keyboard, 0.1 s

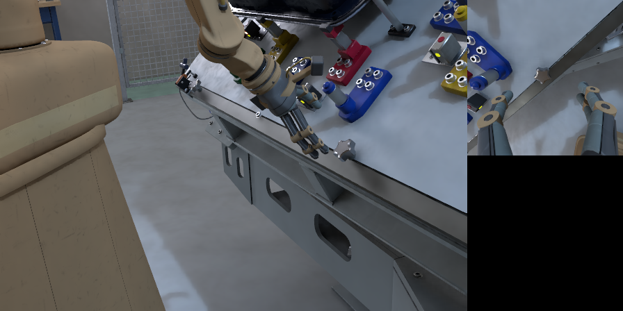R 118 256 797, 63 72 29, -12 46 -88, 94, tips 0 -55 123, 10 54 124, -10 54 124. Camera 1061, -3 35 94, 100 8 0

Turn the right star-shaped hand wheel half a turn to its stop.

> d6 f6 w4 k2 q3 l1 x16 thumb 0 2 0 index 0 -5 0 middle 0 -5 0
